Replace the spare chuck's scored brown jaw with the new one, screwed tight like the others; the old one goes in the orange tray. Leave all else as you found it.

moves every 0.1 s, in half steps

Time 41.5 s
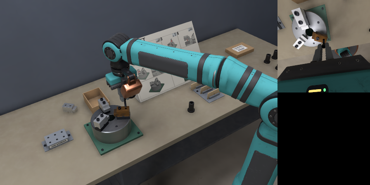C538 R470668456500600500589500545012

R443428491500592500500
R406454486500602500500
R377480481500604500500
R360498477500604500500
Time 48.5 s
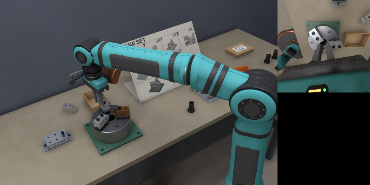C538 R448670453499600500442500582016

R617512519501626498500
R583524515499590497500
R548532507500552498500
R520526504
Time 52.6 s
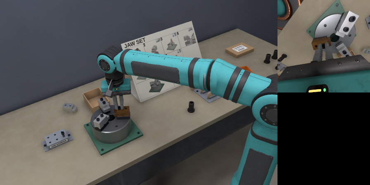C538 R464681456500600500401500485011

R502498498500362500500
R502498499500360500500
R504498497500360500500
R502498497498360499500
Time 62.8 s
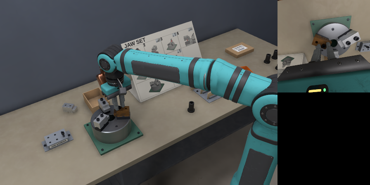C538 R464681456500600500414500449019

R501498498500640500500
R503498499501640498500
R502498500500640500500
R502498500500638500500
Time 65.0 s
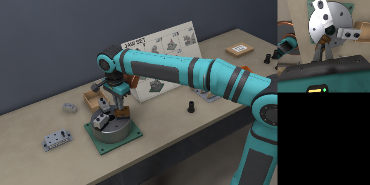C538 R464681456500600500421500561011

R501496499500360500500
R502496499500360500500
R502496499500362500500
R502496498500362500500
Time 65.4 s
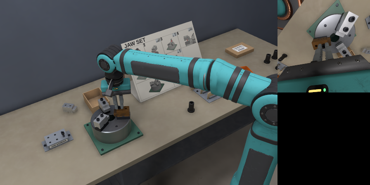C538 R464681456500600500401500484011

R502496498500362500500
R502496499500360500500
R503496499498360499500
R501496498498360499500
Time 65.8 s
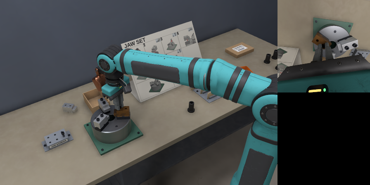C538 R464681456500600500444500417011

R502496499499362498500
R502496499500362500500
R502496499498360501500
R502496498498360500500
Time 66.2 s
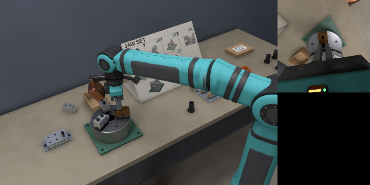C538 R464681456500600500522500402011

R502496498498360500500
R503496499500362500500
R503496499500362500500
R501496499500362500500
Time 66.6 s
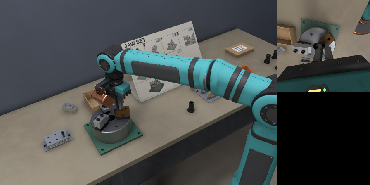C538 R464681456500600500586500448011

R502496499499360498500
R502496499499360498500
R502496500500360500500
R502496498500362500500
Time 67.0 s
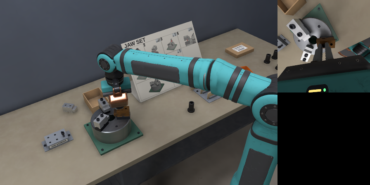C538 R464681456500600500596500527011

R502496498500390500500
R503496499500434500515
R503498499500472500508
hold
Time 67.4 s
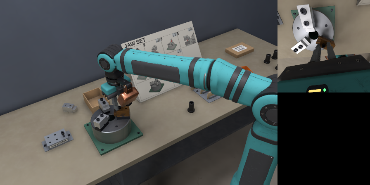C538 R464680456500600500578500562019

hold
R501498498500502500500
R501498498500530500500
R501496498500574500500
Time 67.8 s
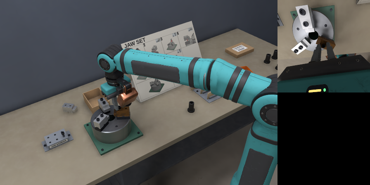C538 R464681456500600500583500555019

R501498498500612500500
R503498499500632500500
R503498499500636500500
R502498500500638500500
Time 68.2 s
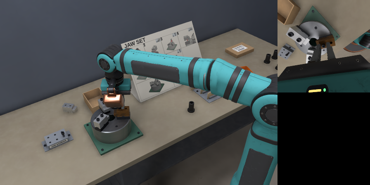C538 R464681456500600500599500484019

R502498500500638500500
R502498499500640500500
R502498499501640502500
R502498499501640502500
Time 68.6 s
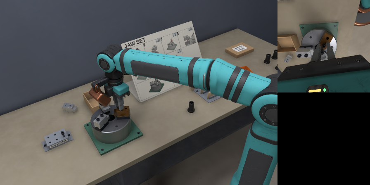C538 R464681456500600500556500417019

R501498498502640501500
R501498498500638500500
R502498499500638500500
R502498498500638500500
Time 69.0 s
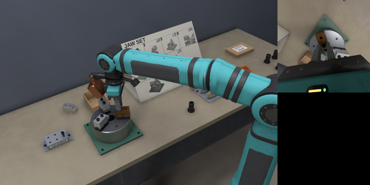C538 R464681456500600500478500402019

R502496500500640500500
R502496499501640502500
R502498499501640502500
R501498499500640500500
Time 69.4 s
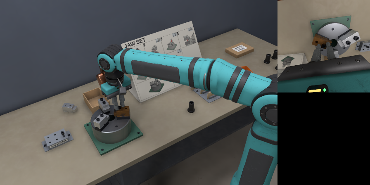C538 R464681456500600500414499449019

R501498498501638498500
R503498499501638498500
R502498499500638500500
R502498498500640500500
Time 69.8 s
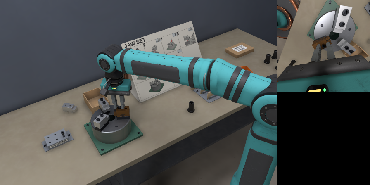C538 R464681456500600500404500527019

R502498500500640500500
R502498499500640500500
R502498499500638500500
R501498499500638500500
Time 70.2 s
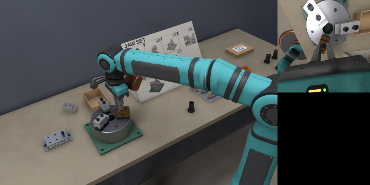C538 R464681456500600500454500589019

R501498498500624500500
R502498501500584500500
R502498500500542500481
hold
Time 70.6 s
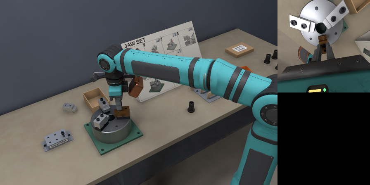C538 R464681456500600500499500600011

hold
hold
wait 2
R502496498500454500500
R502496498500410500500
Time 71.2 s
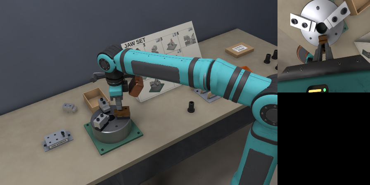C538 R464681456500600500487500599011

R502496498500374500500
R502496498500364500500
R501496498500362500500
R501496498500362500500
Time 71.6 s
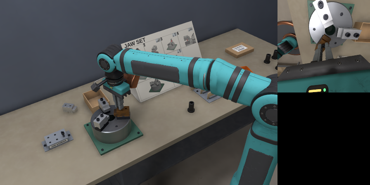C538 R464681456500600500421500561011

R501496499500362500500
R502496499500360500500
R501496497500360500500
R502496498500360500500
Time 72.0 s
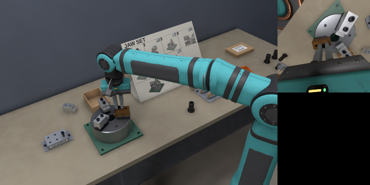C538 R464681456501600500401501484011

R502496498500362500500
R502496499499362502500
R503496499499362502500
R502496497500360500500
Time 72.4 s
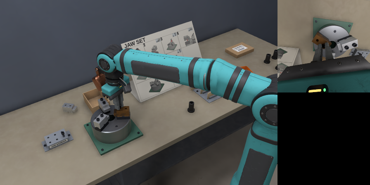C538 R464681456500600500435500424011

R503496497500360500500
R504496498499360498500
R504496499498360499500
R504496498498362498500
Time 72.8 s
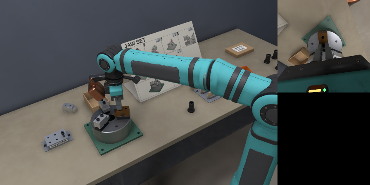C538 R464680456500600500522500402011

R502496498500362500500
R503496499500362500500
R503496499500360500500
R503496500499360499500
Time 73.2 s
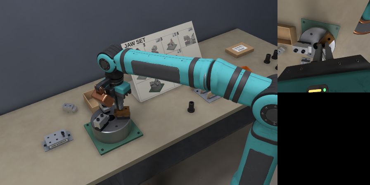C538 R464680456499600500586501449011

R502496499499360498500
R502496499499362498500
R502496500500362500500
R502496500500362500500
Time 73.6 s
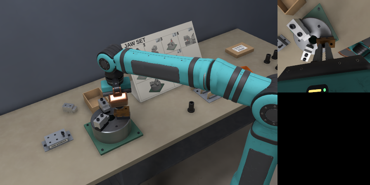C538 R464680456500600500596500527011

R502496500500390500500
R503496499500434500514
R503496499500472500508
hold
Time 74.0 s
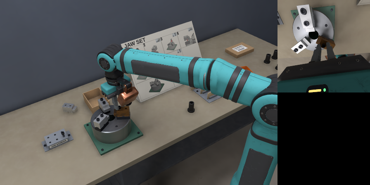C538 R464680456500600499578500562019

R501498498501528498500
R501500498501574498500
R501500498500612500500
R503500499502632501500
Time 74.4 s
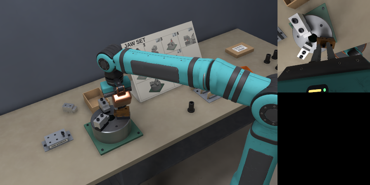C538 R464680456500600500597500524019

R502498501502638501500
R502498500500638500500
R502498500500638502500
R502498499501640502500
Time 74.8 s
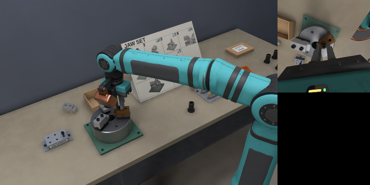C538 R464680456500600500584500446019

R501498497501640502500
R502498499500640500500
R501498498500638500500
R503498499500638500500
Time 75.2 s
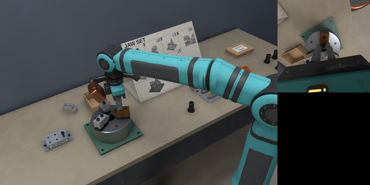C538 R464680456500600500519500402019

R502498499502638501500
R502498498502640500500
R502498498502640502500
R502498499501640502500
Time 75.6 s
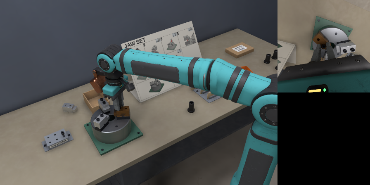C538 R464681456500600500441500419019

R502498499501640502500
R501498499500638500500
R501500498500638500500
R503500499500638500500
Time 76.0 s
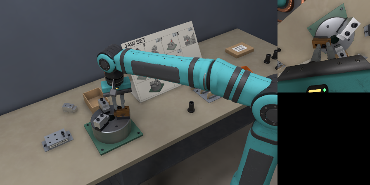C538 R464681456500600500401500487019

R502498500500640500500
R502498500500640500500
R502498500500640500500
R502498499500638500500
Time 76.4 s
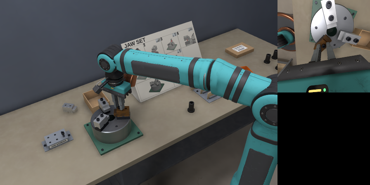C538 R464681456500600500423500564019

R502498499500638500500
R501498499500638500500
R501498498500624500500
R501498498500584500500
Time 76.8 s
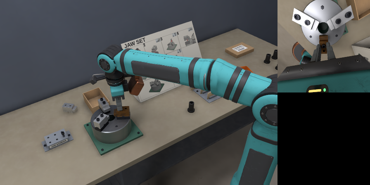C538 R464681456500600500489500599019

R502498498500542500481
hold
hold
R502498498
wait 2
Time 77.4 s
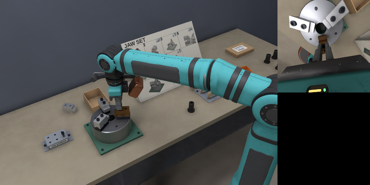C538 R464681456500600500500500600012

R502498498500454500500
R502498498500410500500
R502498498500374500500
R502498498500364500500
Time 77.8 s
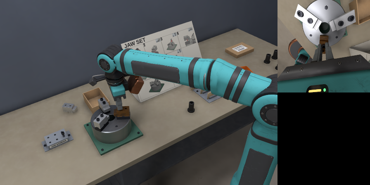C538 R464681456500600500461500592012

R503498499500360500500
R501498498500360500500
R501498499500360500500
R502498499500360500500
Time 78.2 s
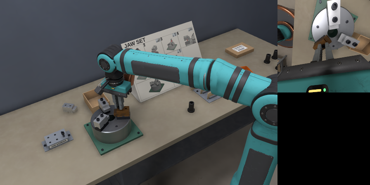C538 R464681456500600500406500535012

R502498499500360500500
R502498498500360500500
R502498498500362500500
R502498499500362500500
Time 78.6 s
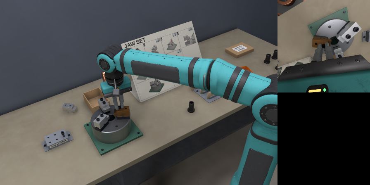C538 R464681456500600500411500455012

R503498499500362500500
R501498498500360500500
R502498499500360500500
R502498499500360500500
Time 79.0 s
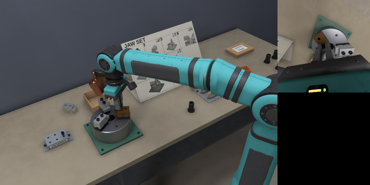C538 R464681456500600500471500404012

R502498499500360500500
R502498498500362500500
R502496498500362500500
R503496499500362500500
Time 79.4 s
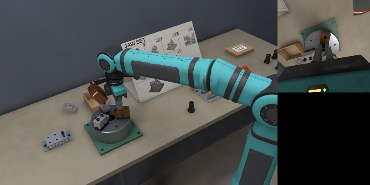C538 R464681456500600500550500413012

R503496499498360499500
R501494499499360499500
R502494499500360500500
R502494499500362500500
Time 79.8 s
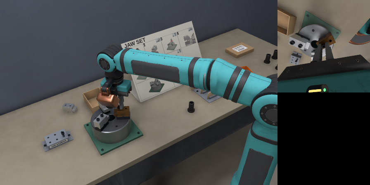C538 R464680456500600500597500477012

R502494500500362500500
R502494500500362498500
R502496498500390498500
R503498499500434500500
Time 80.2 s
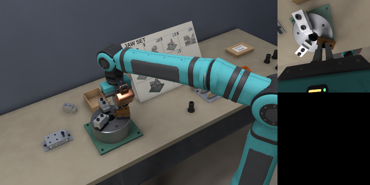C538 R464680456500600500585500552012

hold
hold
hold
hold
R501470498500504500500
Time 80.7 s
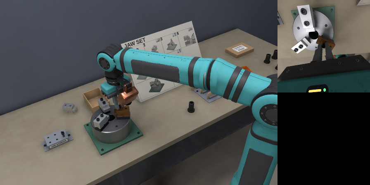C538 R464680456500600499579500562012

R501444498500510500500
R501418498500518500500
R493410500500524500500
R460418498500534500500
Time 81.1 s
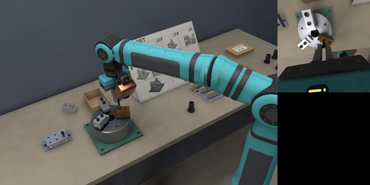C538 R464669456500600499584500555012

R420438495500542500500
R380466492500546500500
R356488488500548500500
R345504487502548501500
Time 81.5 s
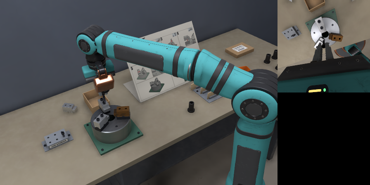C538 R447661455501600500595500532012

R341514489501548503500
R346532489499548502500
R352552489500548502500
R362576490500548502500
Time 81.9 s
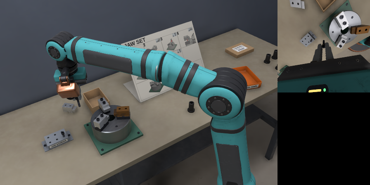C538 R421666453501600500600499504012

R374592491500548502500
R392600493500544502500
R411598495500536502500
R442582495500524502500
